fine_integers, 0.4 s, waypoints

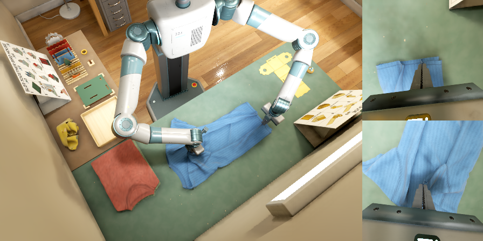R 582 -180 68, 0 0 -100, 98 19 0, 3. L 610 304 44, 0 0 -100, 98 19 0, 2. Base. Camera 859 -393 1452, -32 16 -94, 42 91 1
58186,-18009,6775,-19984,-24225,6,312,61023,30422,4391,20014,24199,-51,227,0,0,0

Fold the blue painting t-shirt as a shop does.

63382,-17825,13058,-20012,-24258,-60,18,63060,30989,6809,20077,24130,34,0,8,-27,-8
